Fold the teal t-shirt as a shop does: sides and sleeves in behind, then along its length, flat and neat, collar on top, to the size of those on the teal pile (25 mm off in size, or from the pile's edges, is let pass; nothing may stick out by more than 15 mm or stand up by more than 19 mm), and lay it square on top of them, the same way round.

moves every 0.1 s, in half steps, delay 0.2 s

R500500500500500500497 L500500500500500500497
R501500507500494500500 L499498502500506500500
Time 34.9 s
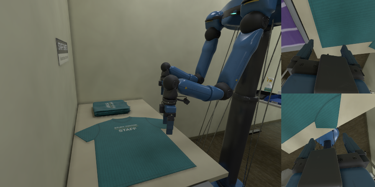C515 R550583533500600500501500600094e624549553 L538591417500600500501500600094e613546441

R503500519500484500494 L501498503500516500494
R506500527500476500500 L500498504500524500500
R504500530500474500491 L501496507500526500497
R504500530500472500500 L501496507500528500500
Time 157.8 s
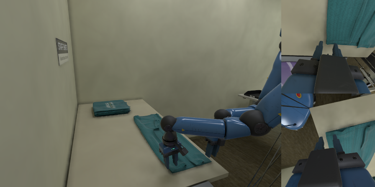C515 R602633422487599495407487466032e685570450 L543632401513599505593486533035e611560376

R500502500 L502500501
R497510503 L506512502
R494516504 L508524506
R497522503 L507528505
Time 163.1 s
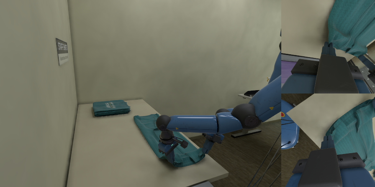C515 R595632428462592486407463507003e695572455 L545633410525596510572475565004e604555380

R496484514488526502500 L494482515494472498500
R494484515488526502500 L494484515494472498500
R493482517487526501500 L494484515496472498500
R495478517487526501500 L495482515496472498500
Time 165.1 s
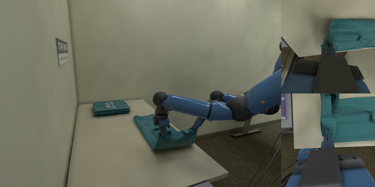C515 R587606452446582480457493590003e697573459 L536607434516595526478477595004e601550387

R481448555492510503500 L479448554507488503500
R481454553495506502500 L480454550506492507500
R481458553497502503500 L482458551505494509500
R482462551 L484462552505496509500
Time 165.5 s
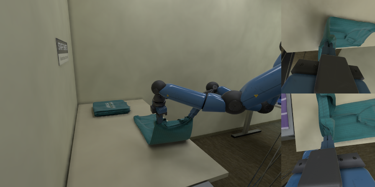C515 R582594465442579479465499594003e691572462 L531594447511594532469472591004e597545392

R482466551499502502500 L482464551505498509500
R482470547501502503500 L484468547503498508500
R491482526501500503500 L491480526
L497492507
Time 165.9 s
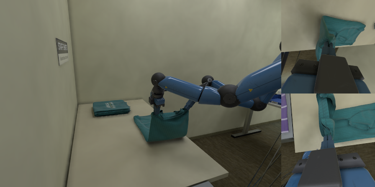C515 R578586477440577478466500594003e684570466 L528586458504593536468467589004e595539398

L501500498502500501500
R501498498
hold
hold
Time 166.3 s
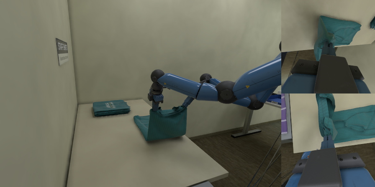C515 R577583480440577478466500594003e682569468 L526583462502593536468466589004e594537400

hold
hold
hold
hold
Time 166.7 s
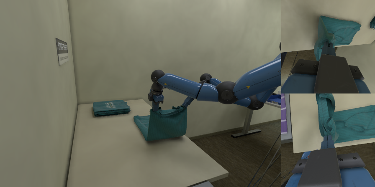C515 R577583480440577479466499594003e682569468 L526583462502593537468466589004e594537400

hold
L500498500
hold
hold
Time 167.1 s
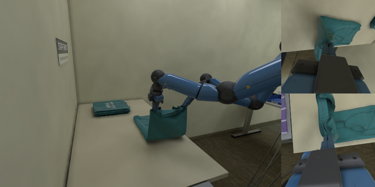C515 R577583480440577479466499594003e682569468 L526583462502593537468466589004e594537400

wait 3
R501498498496500509500 L499498497506502496500
R503496499492500518500 L499496497511504494500
R503496499490500522500 L501496498515506491500
R503494497491500525500 L501496498517508490500
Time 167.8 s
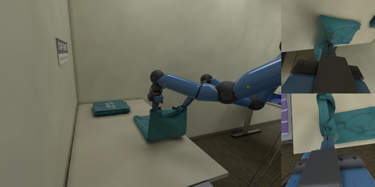C515 R577583480436573477466500594003e683569467 L526583461504592539469464588004e593537400

R503494497491500526500 L499494497517508490500
R501496498490502528500 L497494497517508490500
R501496498490500528500 L497494497520508489500
R503496499490500528500 L499494497520508489500
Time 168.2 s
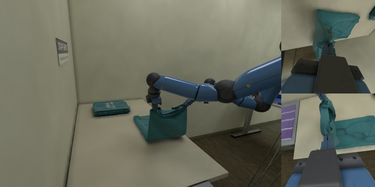C515 R577582480423558472466500594003e691572465 L526582461513586550471455585004e590535397

R505496498491500526500 L500494496517508490500
R505496498491500526500 L501496498517508490500
R503496499490500524500 L499496497515508491500
R503496499491502520500 L499496497512506492500
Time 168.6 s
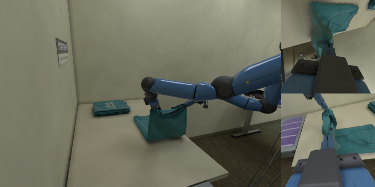C515 R578581479413538468465499594003e698573463 L526582460524576560472446580004e586531394

L500498500509504495500
R500498500498500504500
hold
hold
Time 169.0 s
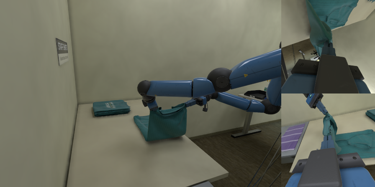C515 R578581479409526467466500594003e702573461 L526581460530570565473441576004e581523393

hold
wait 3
L501498498
R502500496 L501498494 B501500499
R504500491 L503500488500498500500 B503500497
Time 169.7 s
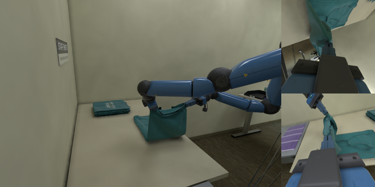C515 R578581479409526467466500594003e702573461 L526581460530570565473441576004e581523393

R504500486500498500500 L503500484 B504500494
R503500484500496500500 L505500478500496500500 B506501492
R503500477500496500500 L506498472 B508501490
R504500471500496500500 L507500464502496501500 B509501489
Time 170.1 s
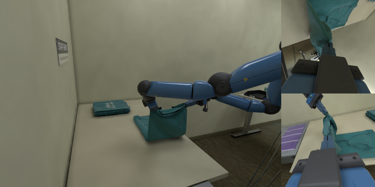C515 R578581479409526467466500594003e702573461 L526581460530570565473441576004e582527393

R505500469500494500500 L509500460502494501500 B510501487
R506498466500494500500 L513500455501494498500 B512501485
R508498462500494500500 L513498451501494498500 B513501483
R508500462500492500500 L512500446500494500500 B514501482
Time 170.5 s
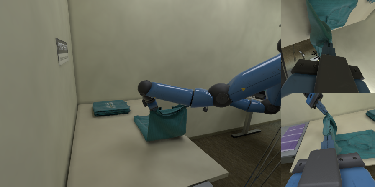C515 R578581479409526467466500594003e702573462 L526581460529570565473441576004e583538393

R508500457500492500500 L513502445500494500500 B514501481
R508500456500492500500 L512500442500492500500 B515501481
R509500454500492500500 L513500440500492500500 B516502480
R509498454500492500500 L515500441501492498500 B516502480
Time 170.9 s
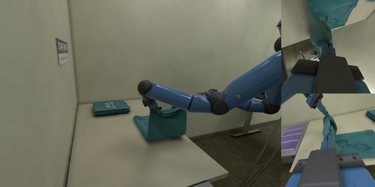C515 R578581479409526467466500594003e703573462 L526581460530570565473441576004e583548395

R508500456500492500500 L515500441501492498500 B515501480
R508500456500492500500 L513498440500494500500 B515501480
R510498456499492502500 L514498443500494500500 B515501480
R509498458499492502500 L515500445500492500500 B515501481
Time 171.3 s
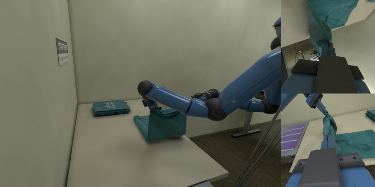C515 R578581479409527467466500594003e703573463 L526581460530570565472441576004e583555397

R507500459500494500500 L513500449500492500500 B514501482
R507500464498494499500 L510500452500494500500 B513502484
R506498466500494500500 L508500456500496500500 B511502485
R505498469500494500500 L509498458500496500500 B510501487
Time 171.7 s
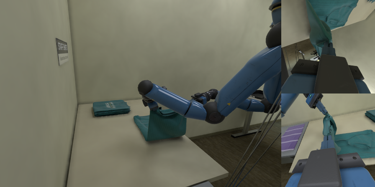C515 R578581479409526468467500594003e704573465 L526581461529570565473441576004e583560400

R506500472500494500500 L509498465502496501500 B509500489
R507500479 L507498473502496501500 B508500490
R505498485500498500500 L507500479 B506501492
R503498488 L505500485500498500500 B504501495
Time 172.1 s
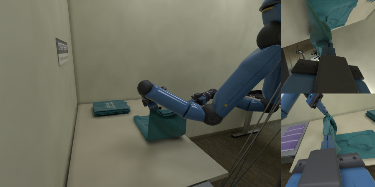C515 R578581479409526467466500594003e704573466 L526581460530570565473441576004e582563402

R501500492 L502500490 B502500497
R502500496500500500500
L501498498500500500500
hold
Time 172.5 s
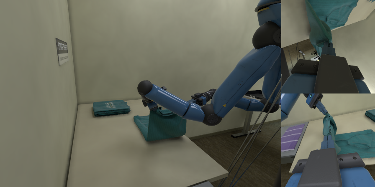C515 R578581479409526468467500594003e705573466 L526581461530570565473441576004e582564403

hold
hold
hold
L500498500
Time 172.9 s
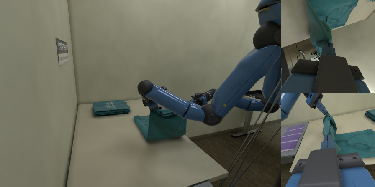C515 R578581479409526468466500594003e705573466 L526581461530570565473441576004e582564403

hold
hold
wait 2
R497490507501500498500 L497490507
R494480515 L494480515
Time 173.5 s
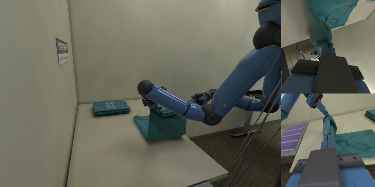C515 R578581479409526468466500594003e704573466 L526581461530570565473441576004e582564403

R491476520502500496500 L494474519
R490474524 L494472524
R490474528502500496500 L493472527
R489474530500500496500 L492474529
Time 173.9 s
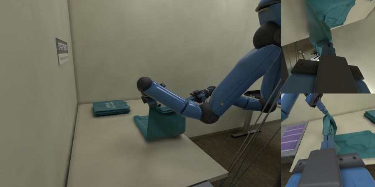C515 R577577483410528468466499594003e702573467 L525577464530570564473441576004e580563405

R486474533500500496500 L490476533500498500500
R484474537502500496500 L487476536499498502500
R485478539502500496500 L484478541497498503500
R486482542502502494500 L483482545495496502500
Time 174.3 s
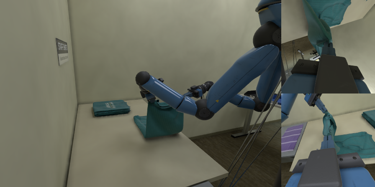C515 R574571490411531467466500594003e695573471 L523571471530571564473442577004e576560408

R486490542502502494500 L484490543495496502500
R487498540502500496500 L485496539497498503500
R486506537502500496500 L489502536497498503500
R486512537502500494500 L487510534495498502500
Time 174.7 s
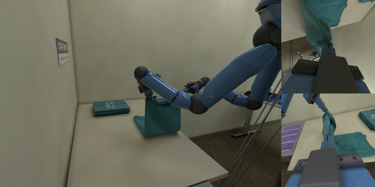C515 R571568499412535468466500594003e687573476 L519568481527573562472444578004e571556414

R487516536502500494500 L487514534496498500500
R487518534502502494500 L487520534496498500500
R489522530502502494500 L488522532497498503500
R492526529502500496500 L490524528497498503500
